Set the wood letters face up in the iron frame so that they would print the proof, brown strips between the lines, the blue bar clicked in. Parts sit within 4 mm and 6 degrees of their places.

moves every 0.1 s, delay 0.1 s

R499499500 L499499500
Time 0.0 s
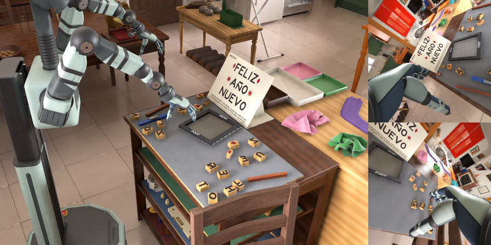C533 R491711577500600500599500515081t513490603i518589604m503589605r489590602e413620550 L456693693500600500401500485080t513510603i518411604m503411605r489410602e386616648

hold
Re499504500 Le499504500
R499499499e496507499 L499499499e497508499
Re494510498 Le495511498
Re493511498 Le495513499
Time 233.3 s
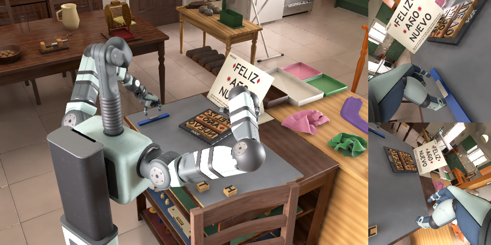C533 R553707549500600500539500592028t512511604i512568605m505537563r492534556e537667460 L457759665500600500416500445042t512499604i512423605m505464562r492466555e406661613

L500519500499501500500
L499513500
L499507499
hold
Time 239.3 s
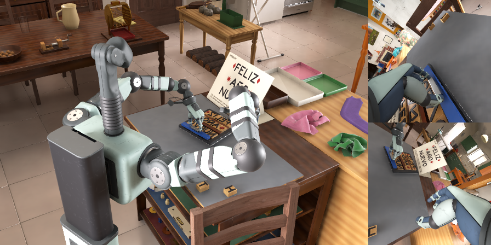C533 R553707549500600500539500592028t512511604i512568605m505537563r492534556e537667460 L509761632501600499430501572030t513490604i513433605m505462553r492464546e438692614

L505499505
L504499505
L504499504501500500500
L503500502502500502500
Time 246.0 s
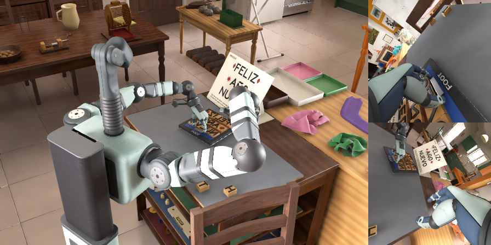C533 R553707549500600500539500592028t512511604i512568605m505537563r492534556e537667460 L514764635501600500430501572038t514495605i513427605m506463554r492465548e442703613

L497498499t499500500m500500505r500501505
L498489499m500500504r500501504
L497479500500499500500r500501503
L489471499500496500500
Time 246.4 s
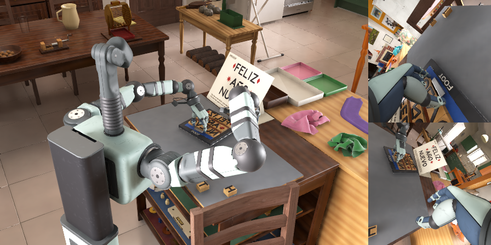C533 R553707549500600500539500592028t512511604i512568605m505537563r492534556e537667460 L514762635501600499430501572039t513496605i513426605m506463561r492466554e442702613

L478469499500492500500r500500501
L464470500500487500500r500500501
L452473502500482500500e476436489
L444467503500478500500
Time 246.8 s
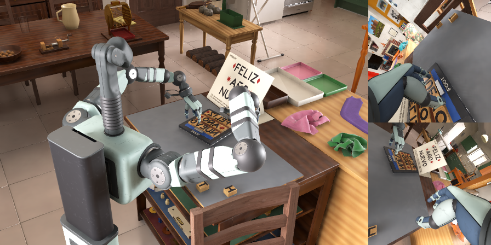C533 R553707549500600500539500592028t512511604i512568605m505537563r492534556e537667460 L506751635501600500423500564039t513496605i513426605m505463562r492466555e434682614

L440457503499475500500
L438453502499475500500
L439456501500476501500
L451466500500480501500
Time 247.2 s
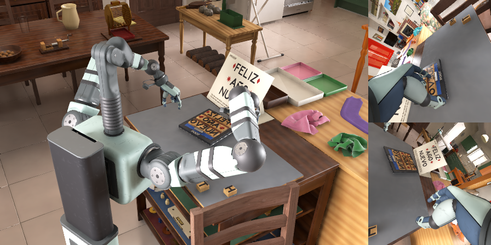C533 R553707549500600500539500592028t512511604i512568605m505537563r492534556e537667460 L482734637501600500406501533039t513496605i513426605m505463562r492466555e419654603

L467476500499486501500
L483488501499493501500
L494496501
hold
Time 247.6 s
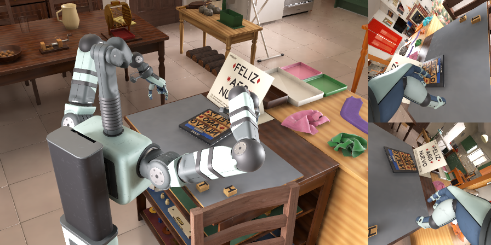C533 R553707549500600500539500592028t512511604i512568605m505537563r492534556e537667461 L466724638501600500401501511039t513496605i513426605m505463562r492466555e408643594

L499499499
hold
hold
hold
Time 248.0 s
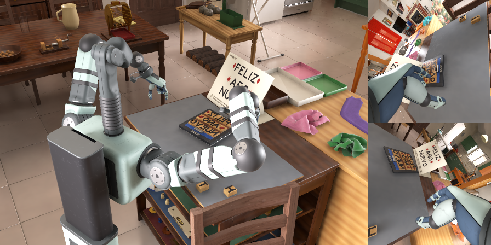C533 R553707549500600500539500592028t512511604i512568605m505537563r492534556e537667460 L466723638500600500401500512039t513496605i513426605m505463562r492466555e408643593

hold
hold
hold
hold
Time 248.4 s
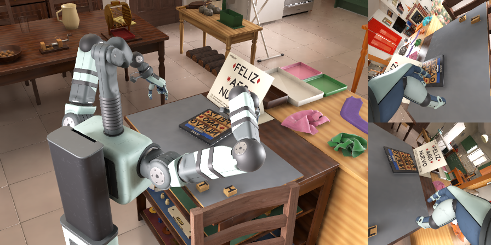C533 R553707549500600500539500592028t512511604i512568605m505537563r492534556e537667460 L467724638500600500401500512039t513496605i513426605m505463562r492466555e408643593

hold
hold
hold
hold
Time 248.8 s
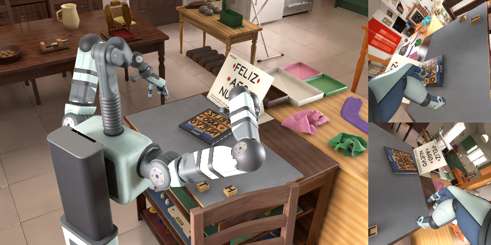C533 R553707549500600500539500592028t512511604i512568605m505537563r492534556e537667460 L467723638500600500401500512039t513496605i513426605m505463562r492466555e408643593

done
